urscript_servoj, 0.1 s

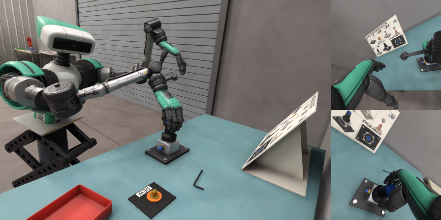R joints 103 18 -71 72 46 -99 74, 677 -90 116, 0 0 -100, 87 -49 0, 48, tips 15 15 124, 21 78 125, 4 78 125, -13 79 122, -27 81 109. L joints 105 19 -39 82 47 -115 37, 598 118 296, 0 0 -100, -100 0 0, 96, tips 15 12 123, 21 -106 124, 4 -106 125, -13 -107 122, -28 -104 102. Torso joints 156. Camera 849 -761 399, -27 91 -31, 95 31 7
servoj([1.7995, 0.3172, -1.2473, 1.2598, 0.8111, -1.7261, 1.2866]) # right
rq_move(127) # right
set_thumb([0.015, 0.015, 0.124]) # right
set_index([0.021, 0.078, 0.125]) # right
set_middle([0.004, 0.078, 0.125]) # right
set_ring([-0.013, 0.079, 0.122]) # right
set_little([-0.027, 0.081, 0.109]) # right
servoj([1.8319, 0.3373, -0.6856, 1.4348, 0.8200, -2.0080, 0.6478]) # left
rq_move(0) # left
set_thumb([0.015, 0.012, 0.123]) # left
set_index([0.021, -0.106, 0.124]) # left
set_middle([0.004, -0.106, 0.125]) # left
set_ring([-0.013, -0.107, 0.122]) # left
set_little([-0.028, -0.104, 0.102]) # left
set_torso([0.156])

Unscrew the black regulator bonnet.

servoj([1.8097, 0.2558, -1.2574, 1.1868, 0.7733, -1.8031, 1.4032]) # right
set_thumb([0.015, 0.014, 0.124]) # right
